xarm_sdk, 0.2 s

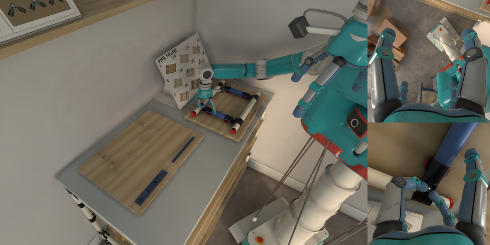R 253 -625 852, -4 6 -100, 98 21 -2, 8, tips 0 -12 112, 77 0 122, 0 9 111, -83 0 118. L 417 -17 1390, 0 0 -100, 0 -100 0, 126, tips 0 73 123, 73 0 123, 0 -73 123, -73 0 123. Base. Camera 770 129 1616, -33 -64 -70, -89 45 0
right.set_servo_cartesian([253.1, -625.3, 852.1, -178.6, -3.8, 102.3])
right.set_gripper_position(52)
right.move_thumb(0.0, -11.6, 112.2)
right.move_index(76.5, 0.0, 121.8)
right.move_middle(0.0, 9.5, 110.8)
right.move_ring(-82.9, 0.0, 118.4)
left.set_servo_cartesian([417.3, -17.4, 1390.5, -179.9, 0.2, 0.0])
left.set_gripper_position(850)
left.move_thumb(0.0, 72.7, 123.1)
left.move_index(72.8, 0.0, 123.1)
left.move_middle(0.0, -72.8, 123.1)
left.move_ring(-72.8, 0.0, 123.1)
base.move(0.0, 0.0, 0.0)

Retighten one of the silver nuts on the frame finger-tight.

right.set_servo_cartesian([253.2, -626.2, 852.4, -180.8, -4.2, 131.5])
right.set_gripper_position(103)
right.move_thumb(0.0, -15.4, 111.4)
right.move_index(89.5, 0.0, 113.8)
right.move_middle(0.0, 14.0, 110.7)
right.move_ring(-91.9, 0.0, 112.4)
left.set_servo_cartesian([417.2, -17.7, 1390.4, -179.9, 0.3, 0.0])
base.move(0.0, -0.1, 0.0)
